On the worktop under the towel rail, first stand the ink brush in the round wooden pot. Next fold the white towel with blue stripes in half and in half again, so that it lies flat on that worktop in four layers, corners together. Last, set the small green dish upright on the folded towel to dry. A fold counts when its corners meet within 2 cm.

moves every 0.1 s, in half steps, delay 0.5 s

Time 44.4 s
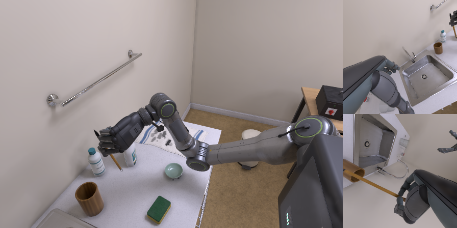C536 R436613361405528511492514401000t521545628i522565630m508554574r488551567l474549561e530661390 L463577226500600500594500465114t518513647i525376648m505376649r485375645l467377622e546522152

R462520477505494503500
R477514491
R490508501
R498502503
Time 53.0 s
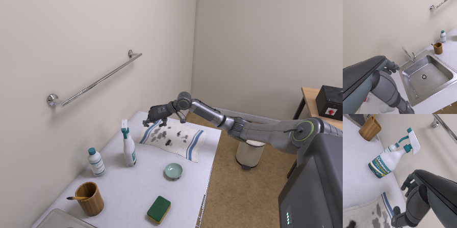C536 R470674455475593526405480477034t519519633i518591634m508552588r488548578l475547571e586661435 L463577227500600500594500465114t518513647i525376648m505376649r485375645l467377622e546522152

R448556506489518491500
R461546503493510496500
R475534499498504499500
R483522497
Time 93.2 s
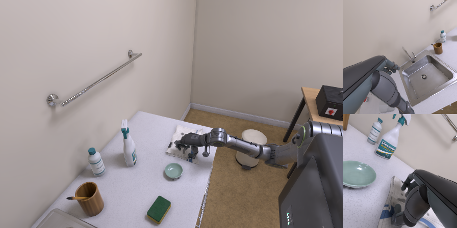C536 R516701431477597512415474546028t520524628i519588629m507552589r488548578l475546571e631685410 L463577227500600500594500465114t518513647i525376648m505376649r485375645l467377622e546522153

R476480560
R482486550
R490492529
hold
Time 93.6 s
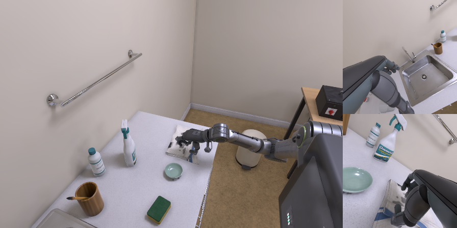C536 R516693432477597512415474546028t520524628i519588629m507552589r488548578l475546571e631680417 L463577226500600500594500465114t518513647i525376648m505376649r485375645l467377622e546522153

hold
hold
R503498499
R500500500
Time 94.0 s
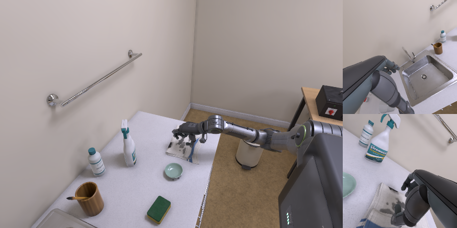C536 R512689442478597512415475546028t520524628i519588629m507552589r488548578l475546571e628672426 L463577227500600500594500465114t518513647i525376648m505376649r485375645l467377622e546522153

R488508500500498500500
R474520501500496500500
R461538503500492500500
R456550504502492501500
R469550500502494501500
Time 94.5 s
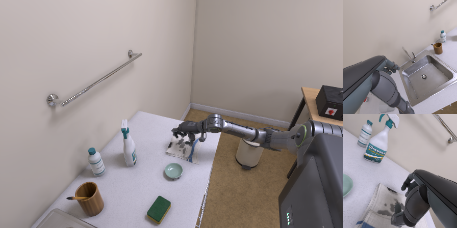C536 R511689443477597512415474546028t520524628i519588629m507552589r488548578l475546571e627671427 L463577227500600500594500465114t518513647i525376648m505376649r485375645l467377622e546522153

R490544494
R513530489
R531516483
R541506482
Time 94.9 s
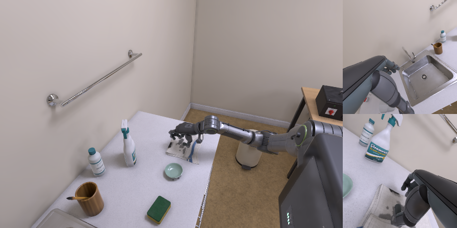C536 R506694443477597511414475544028t520524628i519588629m507552589r488548578l475546571e624675425 L464577227500600500594500465114t518513647i525376648m505376649r485375645l467377622e546522153

R545500480
R545500480
R546498478
R546498478
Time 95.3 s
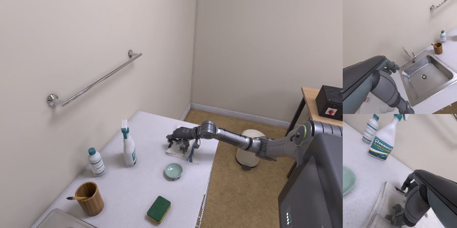C536 R505701442477597511413474542028t520524628i519588629m507552589r488548578l475546571e621680419 L463577227500600500594500465114t518513647i525376648m505376649r485375645l467377622e546522153

R547500479
R545496480
R545492480
R540478484
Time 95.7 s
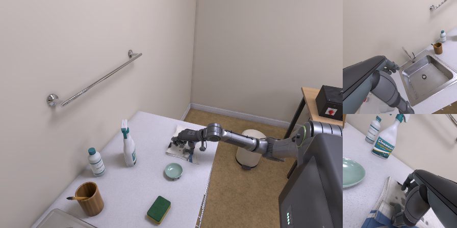C536 R512702439476596512413474542028t520524628i519588629m507552589r488548578l475546571e629680417 L464577227500600500594500465114t518513647i525376648m505376649r485375645l467377622e546522153

R534462490
R526446504498498499500
R517438522498496496500
R508440549497490493500
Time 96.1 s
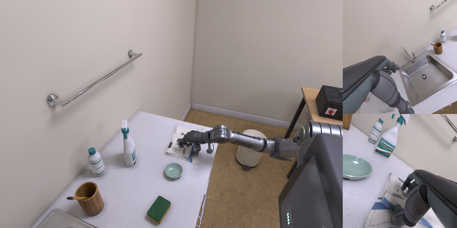C536 R520701435476596512413474542028t520524628i519588629m507552589r488548578l475546571e637678417 L464577227500600500594500465114t518513647i525376648m505376649r485375645l467377622e546522153

R503448569497488493500
R501458573497488493500
R499468560498490496500
R500478535
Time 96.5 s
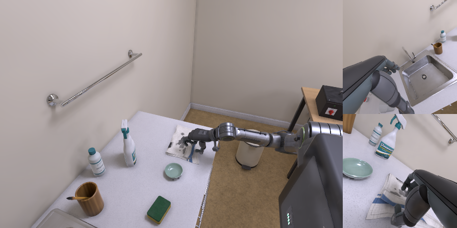C536 R525695434476597511413474542028t520524628i519588629m507552589r488548578l475546571e644672421 L464577226500600500594500465114t518513647i525376648m505376649r485375645l467377622e546522153

hold
R503494502500500500500
hold
hold
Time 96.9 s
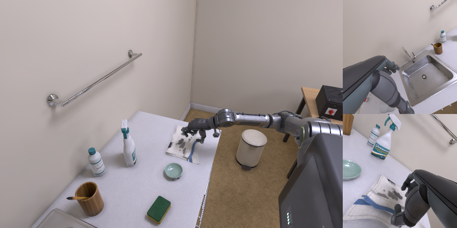C536 R526686446480598508409478536028t520524628i519588629m507552589r488548578l475546571e645651437 L463577227500600500594500465114t518513647i525376648m505376649r485375645l467377622e545522153

R499504518501510498500
R497508545501524498500
R496512581499544497500
R494516611500560496500
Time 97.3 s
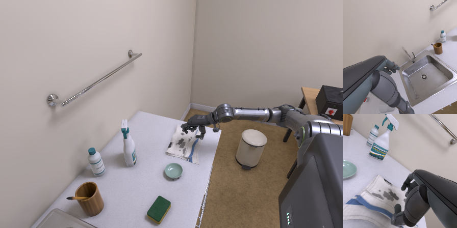C536 R526685449480598507409479535028t520524628i519588629m507552589r488548578l475546571e646644441 L464577227500600500594500465114t518513647i525376648m505376649r485375645l467377622e546522153

R498518625500572496500
R502518622499578497500
R508514612498580499500
R512514600500580500500
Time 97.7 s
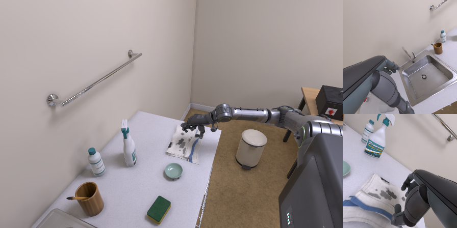C536 R525686453482598509412480542028t520524628i519588629m507552589r488548578l475546571e644646440 L464577227500600500594500465114t518513647i525376648m505376649r485375645l467377622e546522153

R513520580503570499500
R512530558503558499500
R510542534503536499500
R508550514503520499500
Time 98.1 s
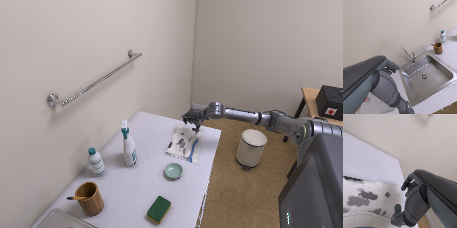C536 R525689475489599513436483575028t520524628i519588629m507552589r488548578l475546571e635653440 L463577227500600500594500465114t518513647i525376648m505376649r485375645l467377622e546522153

R514548499
R521538489
R529522482
R532510477
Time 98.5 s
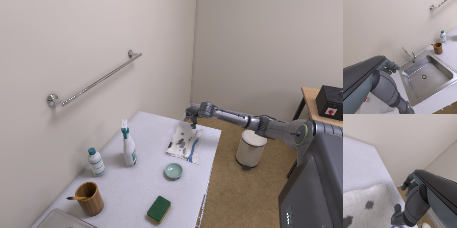C536 R527694489494599516471483594028t520524628i519588629m507552589r488548578l475546571e622660438 L463577227500600500594500465114t518513647i525376648m505376649r485375645l467377622e546522153

R534502474
R533500473
R522498467
R511498462
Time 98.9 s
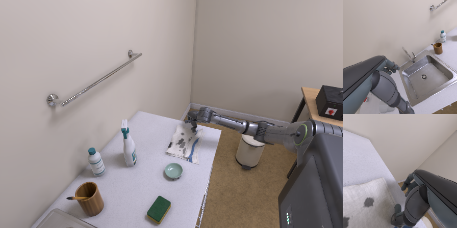C536 R529702489496599517476483596028t520524628i519588629m507552589r488548578l475546571e621666433 L463577227500600500594500465114t518513647i525376648m505376649r485375645l467377622e546522153

R500498458
R493498456
R489498456
R486498457
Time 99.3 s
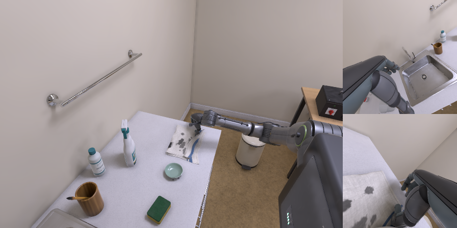C536 R535703485496598517476482595028t520524628i519588629m507552589r488548578l475546571e627666432 L464577227500600500594500465114t518513647i525376648m505376649r485375645l467377622e546522153

R483498458
R482498459
R480498460
R481498461
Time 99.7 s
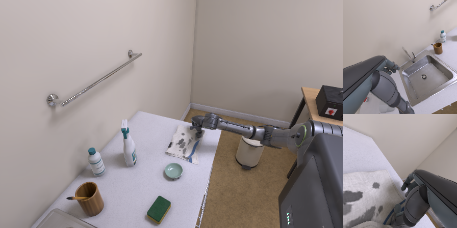C536 R535703478496598517476482595028t520524628i519588629m507552589r488548578l475546571e628669429 L463577227500600500594500465114t518513647i525376648m505376649r485375645l467377622e546522153

R484498467
R491498476
hold
hold
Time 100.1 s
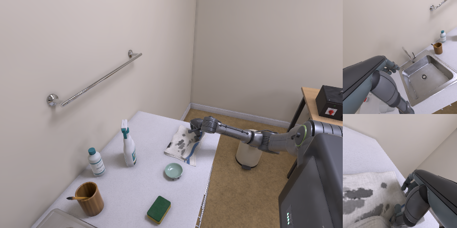C536 R532703470496598517476482595028t520524628i519588629m507552589r488548578l475546571e625674425 L463577227500600500594500465114t518513647i525376648m505376649r485375645l467377622e546522153

R501498498
hold
hold
hold
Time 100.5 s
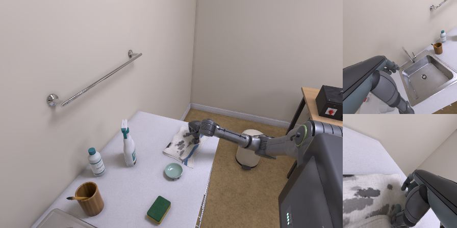C536 R529703465496598517476482595028t520524628i519588629m507552589r488548578l475546571e621679421 L463577227500600500594500465114t518513647i525376648m505376649r485375645l467377622e546522153

R506498506
R510498511
R517496522
R521496527
R525494531
R528494531
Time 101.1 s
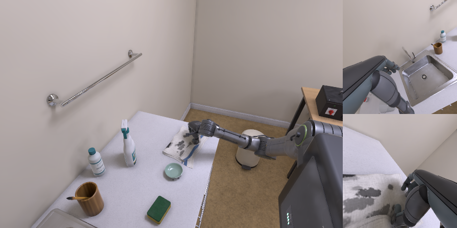C536 R529703465496598517476482595028t520524628i519588629m507552589r488548578l475546571e620679420 L463577227500600500594500465114t518513647i525376648m505376649r485375645l467377622e546522153

R529494529
R529494529
R525496524
R519496518
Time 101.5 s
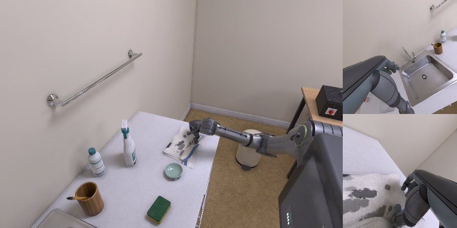C536 R531702468496598517476483595028t520524628i519588629m507552589r488548578l475546571e623676423 L463577227500600500594500465114t518513647i525376648m505376649r485375645l467377622e546522153

R513496510
hold
hold
hold
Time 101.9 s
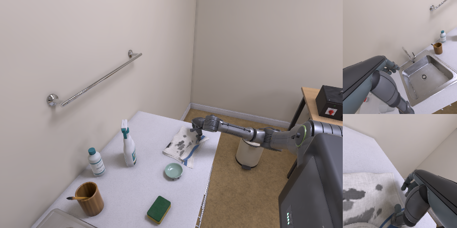C536 R536702473496598517476483595028t520524628i519588629m507552589r488548578l475546571e629671427 L464577227500600500594500465114t518513647i525376648m505376649r485375645l467377622e546522153

R501498498
hold
R501494498
R500486500
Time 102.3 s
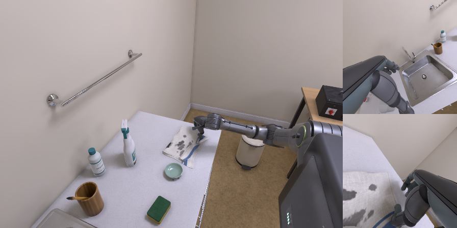C536 R538702476496598517476483595028t520524628i519588629m507552589r488548578l475546571e631668429 L464577227500600500594500465114t518513647i525376648m505376649r485375645l467377622e546522153

R495472497500498500500
R490458494498494499500
R479452476497482498500
R468456453493466496500
R455464424491446495500
R446472400491432495500
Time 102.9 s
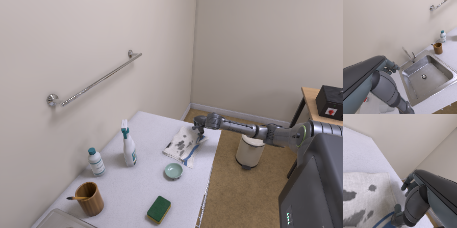C536 R538700476496598517476482595028t520524628i519588629m507552589r488548578l475546571e631667430 L464577227500600500594500465114t518513647i525376648m505376649r485375645l467377622e546522153

R444474387492424498500
R449474383494422499500
R460476395496430500500
R472480418496446502500
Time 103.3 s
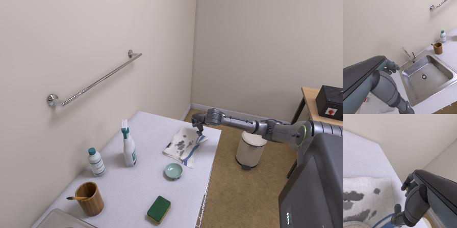C536 R534693471496599514463485592028t520524628i519588629m507552589r488548578l475546571e630663434 L463577227500600500594500465114t518513647i525376648m505376649r485375645l467377622e546522153

R483486446498464503500
R493492473
hold
hold
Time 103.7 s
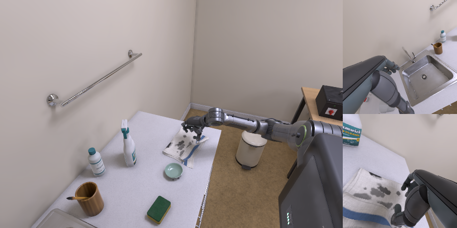C536 R524689452493599508427490567028t520524628i519588629m507552589r488548578l475546571e630662434 L463577227500600500594500465114t518513647i525376648m505376649r485375645l467377622e546522153

hold
R490508478492504490500
R477520456484510476500
R462534431475514464500
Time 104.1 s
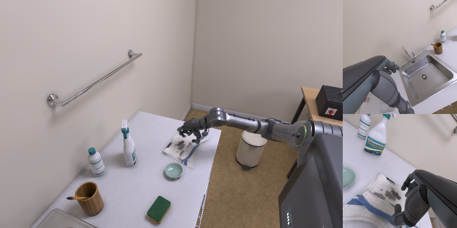C536 R521687443491599506415489551028t520524628i519588629m507552589r488548578l475546571e630662435 L463577227500600500594500465114t518513647i525376648m505376649r485375645l467377622e546522153

R458542419470518457500
R464550423472516458500
R476554439475512464500
R492548463484508476500
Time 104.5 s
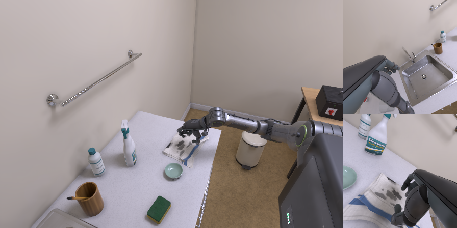C536 R520688441494600504415493552028t520524628i519588629m507552589r488548578l475546571e629663434 L464577227500600500594500465114t518513647i525376648m505376649r485375645l467377622e546522153

R502536480
R513520487498502496500
R518510485
R522502483
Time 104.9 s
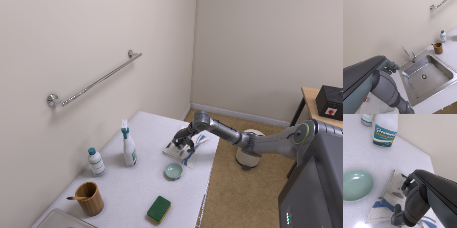C536 R515696428517598486422522559028t520524628i519588629m507552589r488548578l475546571e604677423 L463577227500600500594500465114t518513647i525376648m505376649r485375645l467377622e546522153

R523500481
R523498481
R523498481
R521500485
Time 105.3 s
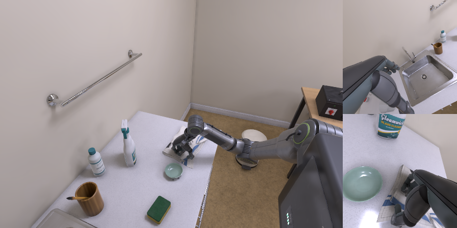C536 R515702424524595481426531560028t520524628i519588629m507552589r488548578l475546571e597682416 L463577226500600500594500465114t518513647i525376648m505376649r485375645l467377622e546523152

R517500487
R511500493
hold
hold
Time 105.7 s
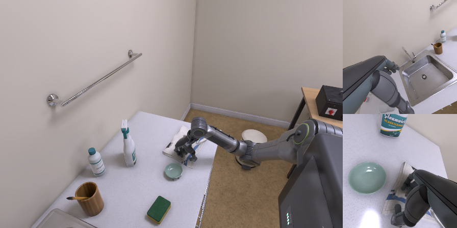C536 R519702420524595481426530560028t520524628i519588629m507552589r488548578l475546571e600684415 L463577226500600500594500465114t518513647i525376648m505376649r485375645l467377622e546522153

R503498499
hold
hold
hold
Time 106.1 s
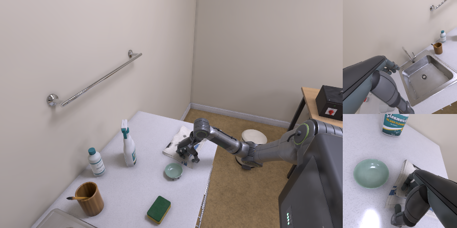C536 R521702418524595481426530560028t520524628i519588629m507552589r488548578l475546571e602685414 L463577227500600500594500465114t518513647i525376648m505376649r485375645l467377622e546522153

R507498497502498501500
R510498494502498504500
R516498489504498505500
R520498486505498508500
R522496483508498510500
R525496482510498511500
R526496480509498512500
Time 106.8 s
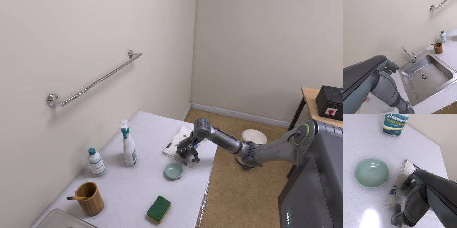C536 R522702418524595481425530559028t520524628i519588629m507552589r488548578l475546571e603685414 L463577227500600500594500465114t518513647i525376648m505376649r485375645l467377622e546522153

R526496480509496512500
R524496484507496511500
R520496486507498509500
hold
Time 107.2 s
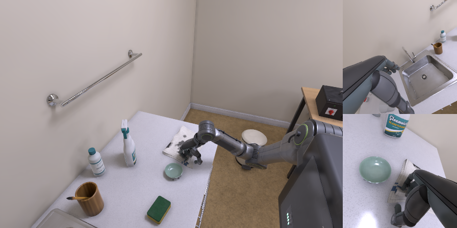C536 R525702416519597485423524560028t520524628i519588629m507552589r488548578l475546571e607686412 L463577227500600500594500465114t518513647i525376648m505376649r485375645l467377622e546522153

hold
hold
R507500497498496503500
R513500494494492506500
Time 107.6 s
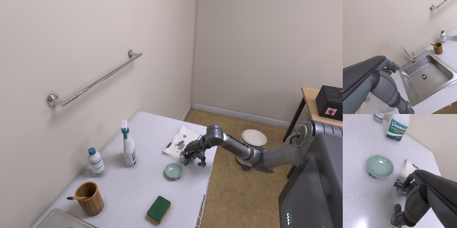C536 R528701413513599491421516559028t520524628i519588629m507552589r488548578l475546571e614689408 L463577226500600500594500465114t518513647i525376648m505376649r485375645l467377622e546522153

R525498489488486512500
R530494488486482515500
R530484488484480516500
R525472494487480513500
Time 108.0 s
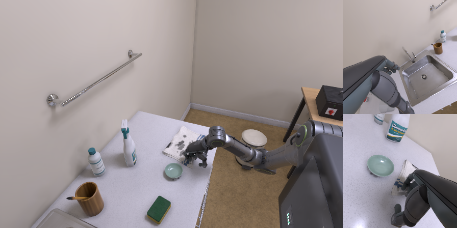C536 R529701412511599492421514559028t520524628i519588629m507552589r488548578l475546571e616690406 L463577226500600500594500465114t518513647i525376648m505376649r485375645l467377622e546522153

R514462515494484510500
R504458540502490508500
R495462567510498506500
R490466583516504505500
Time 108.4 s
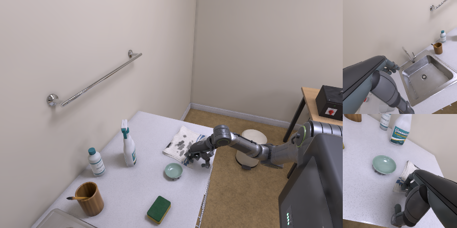C536 R533701410506599487415512551028t520524628i519588629m507552589r488548578l475546571e626685411 L463577226500600500594500465114t518513647i525376648m505376649r485375645l467377622e546522153

R487468592520506505500
R488470591523506504500
R489474577520506505500
R491480558516504505500
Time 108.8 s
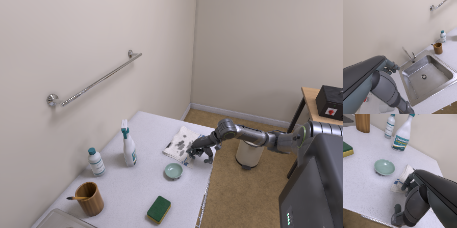C536 R534695414501599485410508543028t520524628i519588629m507552589r488548578l475546571e636673423 L463577226500600500594500465114t518513647i525376648m505376649r485375645l467377622e546522153

R497488533
R499494513
hold
hold
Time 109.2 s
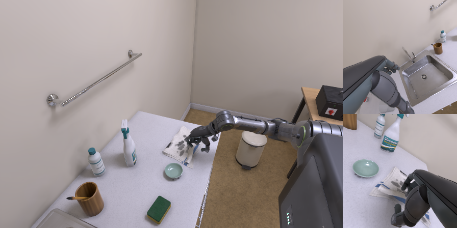C536 R532690430499600496412501547028t520524628i519588629m507552589r488548578l475546571e637661433 L463577227500600500594500465114t518513647i525376648m505376649r485375645l467377622e546522153

hold
R493510512494502487500
R481522524487502476500
R472542532481500465500
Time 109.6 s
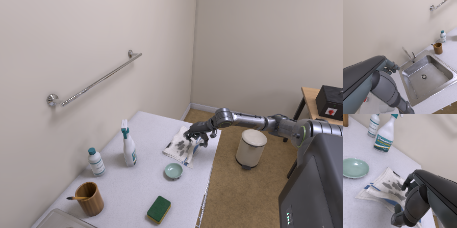C536 R530688436497600501412497548028t520524628i519588629m507552589r488548578l475546571e638656436 L464577227500600500594500465114t518513647i525376648m505376649r485375645l467377622e546522153

R472554528479500462500
R479558515482498468500
R490552506489500479500
R505536496497500489500
R517520491500500496500
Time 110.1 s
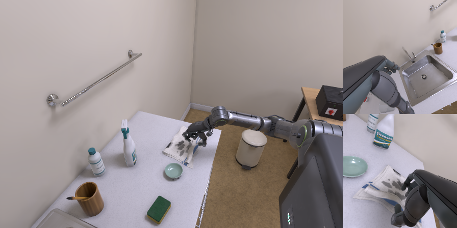C536 R529691439505600497413506548028t520524628i519588629m507552589r488548578l475546571e633658436 L464577226500600500594500465114t518513647i525376648m505376649r485375645l467377622e546522153

R524506487
R528502484
R531500483
R531500483
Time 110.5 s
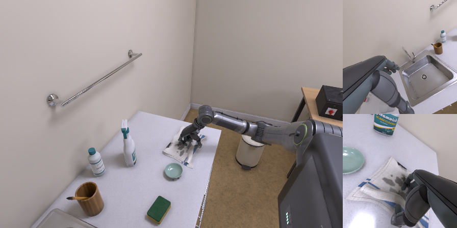C536 R526701441523596487415527546028t520524628i519588629m507552589r488548578l475546571e618666433 L463577227500600500594500465114t518513647i525376648m505376649r485375645l467377622e546522153

R531498483
R532498482499500502500
R532496482501500505500
R534494483505500508500
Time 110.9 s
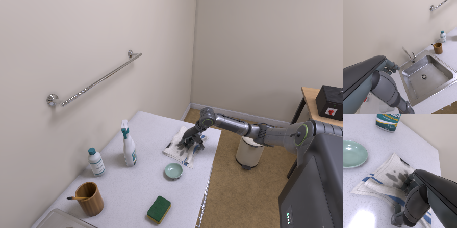C536 R530702439524596487416528546028t520524628i519588629m507552589r488548578l475546571e620668432 L464577227500600500594500465114t518513647i525376648m505376649r485375645l467377622e546522152

R532494482506500510500
R535494481503500511500
R536494482499498513500
R536494482498496515500
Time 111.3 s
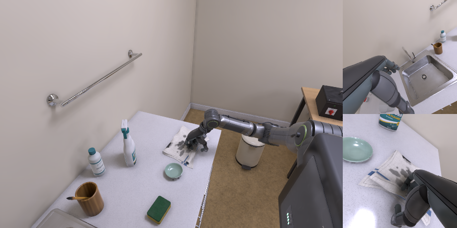C536 R535702436524596487416527546028t520524628i519588629m507552589r488548578l475546571e626667432 L463577227500600500594500465114t518513647i525376648m505376649r485375645l467377622e546522153

R534496483496496514500
R528498484496498511500
R518498490
R509498496498500503500
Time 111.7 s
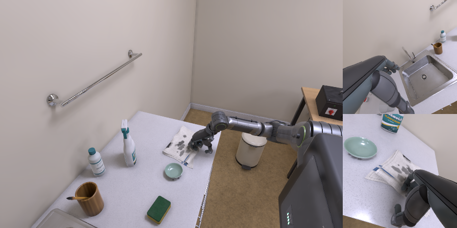C536 R540702434519598490414521547028t520524628i519588629m507552589r488548578l475546571e636663432 L464577227500600500594500465114t518513647i525376648m505376649r485375645l467377622e546522153

hold
hold
hold
R504488498501500503500
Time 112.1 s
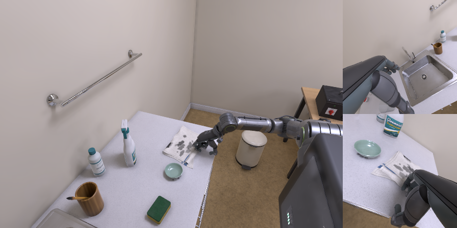C536 R545701431510599488412515545028t520524628i519588629m507552589r488548578l475546571e647656433 L464577227500600500594500465114t518513647i525376648m505376649r485375645l467377622e546522153

R505478496502500504500
R501462498504500505500
R492454502508500507500
R468452514513502510500
